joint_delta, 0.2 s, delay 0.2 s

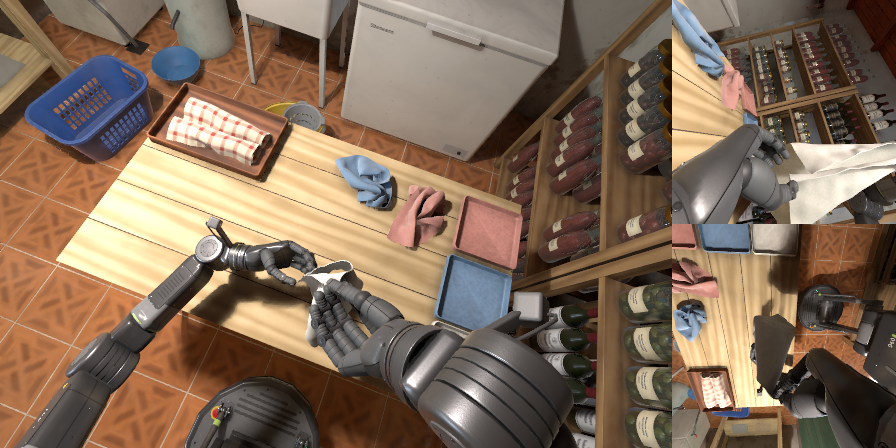R joints 116 32 -69 85 113 -94 -167, 476 -59 459, 51 76 -40, -34 -25 -91, 0, tips 10 46 122, 21 46 124, 4 56 126, -12 50 121, -27 49 109. L joints 42 20 -34 69 137 -58 22, 529 16 199, -43 -80 41, -84 53 16, 32, tips 15 -24 124, 21 -71 125, 4 -70 126, -13 -71 122, -27 -73 109. Torso joints 329. Base. Camera 385 -48 858, 39 5 -92, 34 -93 9

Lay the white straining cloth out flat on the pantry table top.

R500500500500500500500501t506507498i499496498m500496498r500500500l500500500 L501489490528485533519499t500500500i500500500m500499500r500500500l500500500
